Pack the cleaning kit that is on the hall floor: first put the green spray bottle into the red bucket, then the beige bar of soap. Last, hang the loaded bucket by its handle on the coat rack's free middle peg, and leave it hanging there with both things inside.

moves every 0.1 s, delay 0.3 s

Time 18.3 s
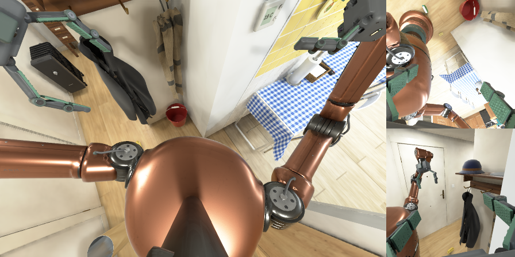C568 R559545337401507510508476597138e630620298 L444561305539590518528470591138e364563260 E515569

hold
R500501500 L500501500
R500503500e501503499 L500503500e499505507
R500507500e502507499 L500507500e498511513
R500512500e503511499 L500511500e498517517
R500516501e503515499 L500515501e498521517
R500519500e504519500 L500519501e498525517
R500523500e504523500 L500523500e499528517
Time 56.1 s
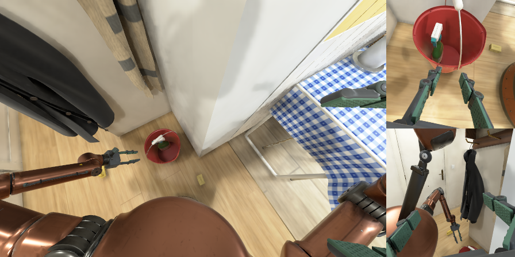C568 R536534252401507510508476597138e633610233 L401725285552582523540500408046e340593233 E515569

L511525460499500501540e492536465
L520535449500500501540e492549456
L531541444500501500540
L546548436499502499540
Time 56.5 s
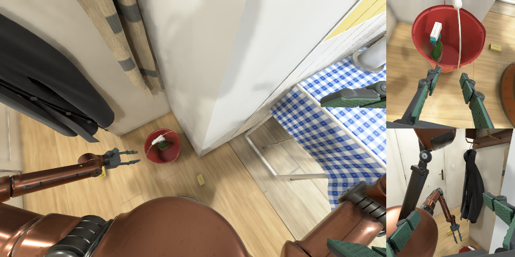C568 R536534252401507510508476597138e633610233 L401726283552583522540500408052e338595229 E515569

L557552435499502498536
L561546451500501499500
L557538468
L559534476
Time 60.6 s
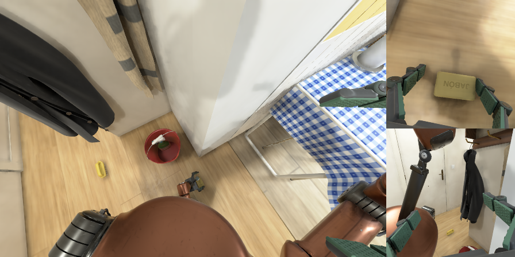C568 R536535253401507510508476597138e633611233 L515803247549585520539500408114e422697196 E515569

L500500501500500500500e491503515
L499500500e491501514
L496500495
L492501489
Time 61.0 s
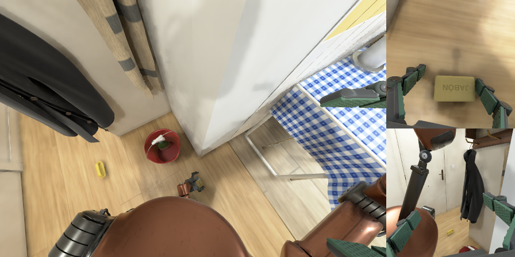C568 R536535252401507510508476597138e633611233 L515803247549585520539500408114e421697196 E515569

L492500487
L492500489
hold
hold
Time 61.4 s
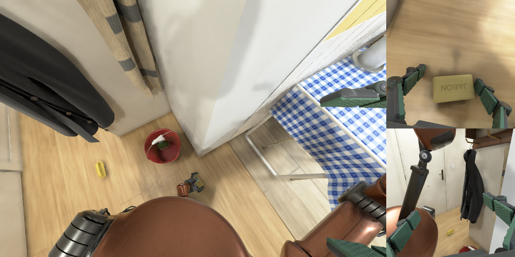C568 R536535253401507510508476597138e633611233 L514803245549585520539500408113e418698199 E515569

hold
L499500499497498506500
L498501498495496512500
L499500498492494516500
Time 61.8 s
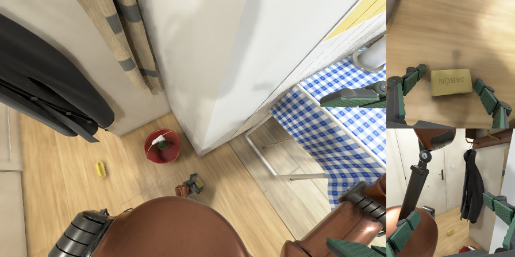C568 R536535253401507510508476597138e633611233 L512803243549585520539500408113e417697196 E515569

L498500497491492517500
L499499498491491516500e525504509
L498500498492489515500
L498500498492489514500e524503512
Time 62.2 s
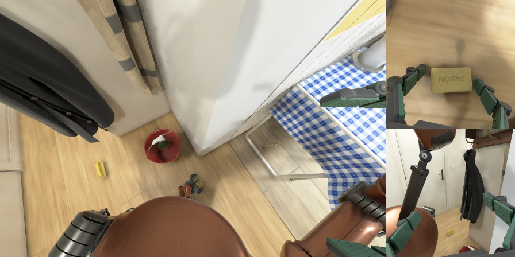C568 R536535253401507510508476597138e633611233 L512804243537591517543499410113e420697197 E515569

L499499498493489513500
L499499499495492509500
L500499499
hold
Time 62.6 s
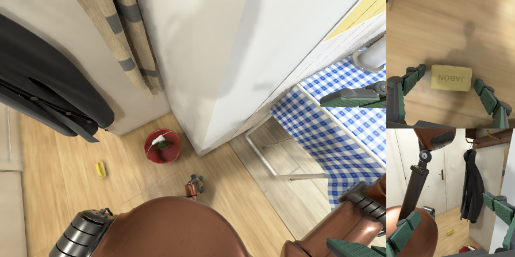C568 R536535253401507510508476597138e633611233 L511804242519597511554499416113e428698199 E515569

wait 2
L500500500500500500460
L500500500500500500460
L500500500500500500460
L500500500500500500460
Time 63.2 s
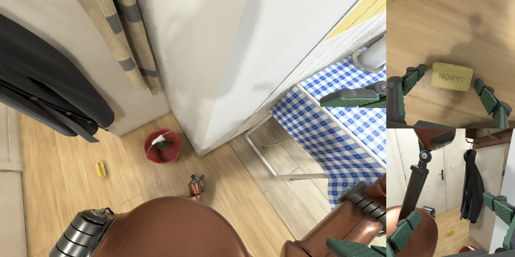C568 R536535253401507510508476597138e633611233 L511804242513599509559500419113e432699201 E515569

L500500500500500500460
L500500500500500500460
L500500500500500500490
L500500500500500500490
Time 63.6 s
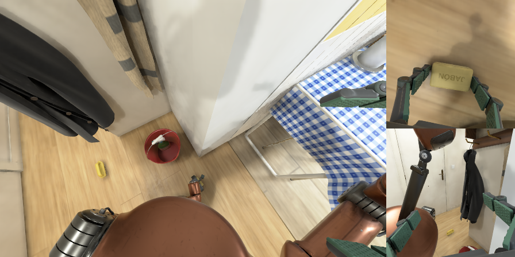C568 R536535253401507510508476597138e633611233 L511804242513599509559500419092e432699201 E515569

L500496501500500500490
L500489503
L500480506500501500500
L499471509501502501500
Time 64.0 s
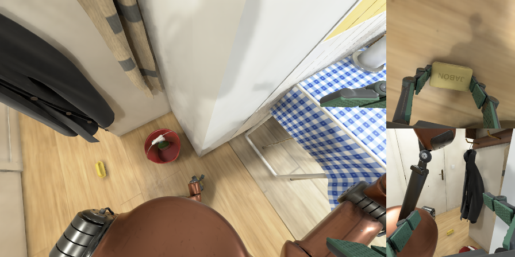C568 R536535253401507510508476597138e633611233 L511804242513599509559500419086e432699201 E515569

L497468511501503501500e488501503
L495469512501503502500
L496476509501503501500
L498486505
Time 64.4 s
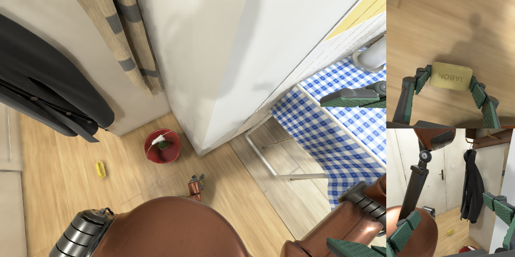C568 R536535253401507510508476597138e633611233 L511799243513599509558500419086e431699200 E515569

L499494502
hold
hold
L496487506501501501500
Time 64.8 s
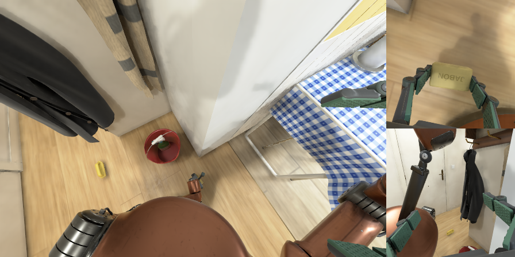C568 R536534252401507510508476597138e633610233 L509789246512599510555501417086e427699201 E515569

L492473512502503502500
L487456520502507503500
L483446525503509504500
L480440529503511505500
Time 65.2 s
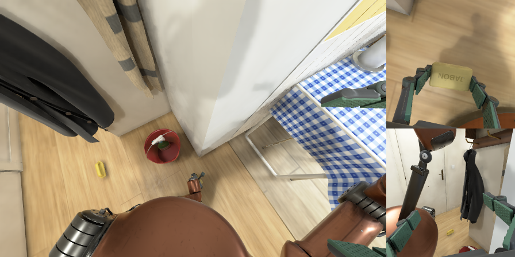C568 R536534252401507510508476597138e633610233 L508786248511599510554503416086e426699201 E515569

L479438531504511505500
L477439532504511505500e485500526
L475440533504511505500
L473442535504512505500
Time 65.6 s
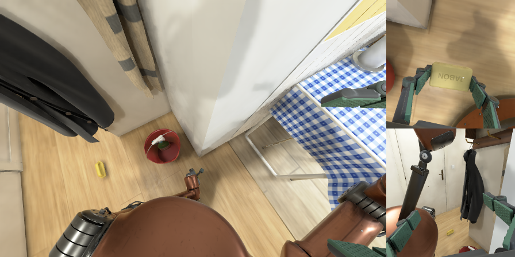C568 R536534252401507510508476597138e633610233 L503770255509599512545507411086e421699204 E515569

L471444536503512506500
L467447539504512506500
L464451541504512506500
L460458544504512506500
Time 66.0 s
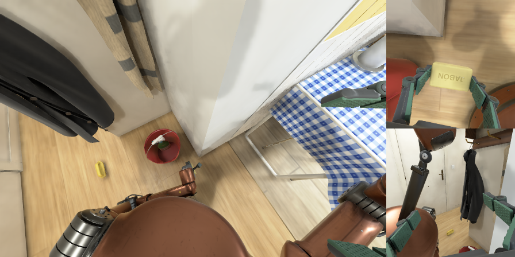C568 R536534252401507510508476597138e633610233 L495750266506599516533514406086e416698212 E515569

L457464546504513506500
L453471547504513505500
L451476548504512505500
L451482547504511505500
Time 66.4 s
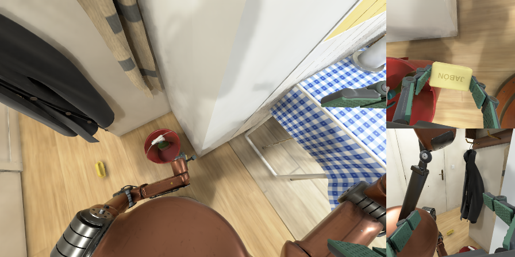C568 R536534252401507510508476597138e633610233 L482734280502598520518519403086e409697224 E515569

L453487545504510505500
L460491537504509504500
L470494528503507503500
L482496516
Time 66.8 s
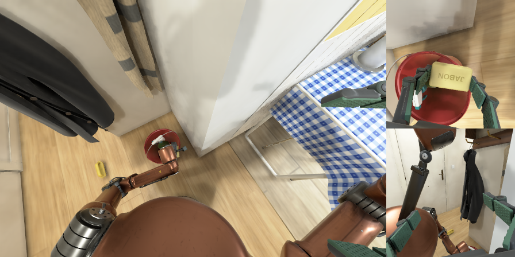C568 R536534252401507510508476597138e633610233 L466726296499597524503524403086e397691235 E515569

hold
hold
hold
hold
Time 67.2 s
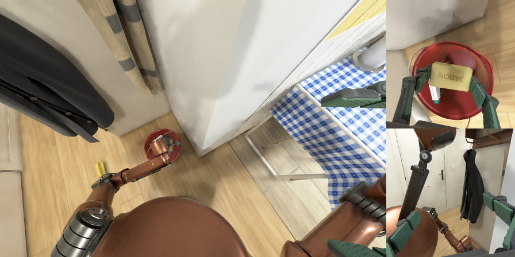C568 R536534252401507510508476597138e633610233 L456724305498596526494526404086e388685239 E515569

L500510499500501500500
L501523499500502500500
L499538500499503500500
L498546502
L497550504
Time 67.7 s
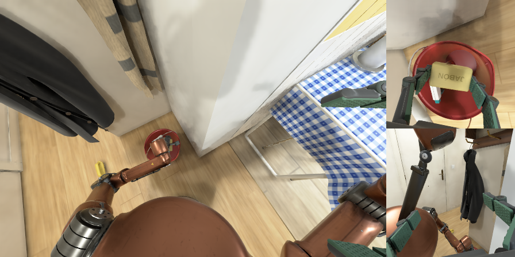C568 R536534252401507510508476597138e633610233 L456726305498596526494526404086e387685240 E515569

L496552504499501499500
L496553504
L496553505499501498500
L497553504499501498500
